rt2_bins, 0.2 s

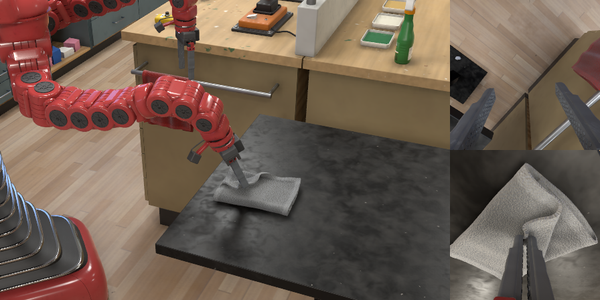R 565 -620 789, 40 -1 -92, 4 100 0, 5. L 592 -106 891, 0 0 -100, 0 100 0, 80. Camera -1 -1878 1702, 33 80 -51, 93 -38 0

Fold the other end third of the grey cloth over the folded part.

0 128 128 134 128 128 128 236 128 128 128 128 128 128 0
